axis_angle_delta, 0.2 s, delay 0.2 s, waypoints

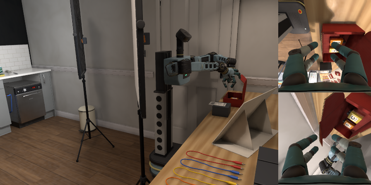R 519 -31 1058, 47 72 -50, -73 1 -68, 35, tips 18 -26 131, 19 25 131, -19 25 131, -19 -25 131. L 448 164 946, 3 -34 -94, 100 0 3, 32, tips 18 24 131, 19 -24 131, -19 -24 131, -19 25 131. Base. Camera 710 -1806 1392, -50 83 -25, 86 51 -4

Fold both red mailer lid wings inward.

right position: 0.2 -3.3 -0.5; rotation: -0.02 1.00 -0.01 14.7; thumb: 0.0 0.0 0.0; middle: 0.0 0.1 0.0; ring: 0.0 0.0 0.0
left position: 3.3 4.3 3.0; rotation: -0.99 0.16 -0.01 8.4; gripper: 3.3; thumb: 0.0 0.1 0.0; index: 0.0 0.0 0.0; middle: 0.0 0.0 0.0; ring: 0.0 0.1 -0.1
base: 0.0 0.0 0.0
